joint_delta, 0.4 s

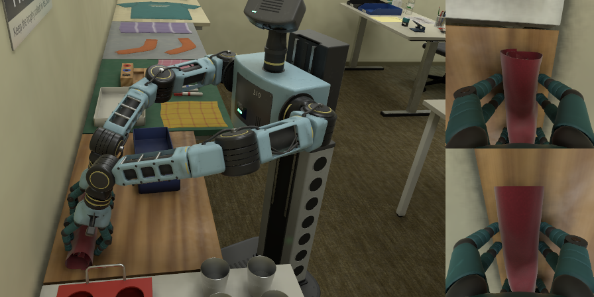R joints 91 -5 -108 45 -93 72 73, 627 -7 30, 28 -11 -95, -89 34 -30, 57, tips 19 -37 131, 19 37 131, -19 38 131, -19 -39 131. L joints 95 17 -114 54 -77 58 15, 667 125 30, 28 -11 -95, 89 -33 31, 53, tips 19 35 132, 19 -34 131, -19 -35 131, -19 35 132. Torso joints 592. Base. Camera 767 941 767, -44 -74 -50, -88 48 6

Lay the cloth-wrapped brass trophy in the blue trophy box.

R497500497501496495503482t500502499i500498499m500487500r500518500 L494497499494498495498479t500495499i500504499m500507499r500495499 B500500500
